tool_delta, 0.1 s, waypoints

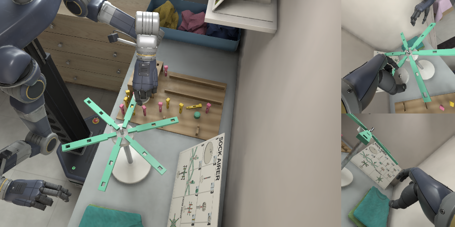R -331 846 188, 56 81 -17, 82 -57 0, 70, tips 15 4 125, 24 89 126, 6 89 125, -10 40 66, -21 39 60. L -76 725 503, -1 100 1, 7 -1 100, 33, tips 16 -13 124, 15 -77 125, 6 -45 62, -10 -42 56, -22 -42 51. Base. Camera 1893, 3 86 51, 100 -3 0

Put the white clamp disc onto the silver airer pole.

R501500500500500500501t500499500i500500500m500500500r500500499l499501499 L525449501501500512486t501487498i501511498m500500500r500501501l501501501 B501500500
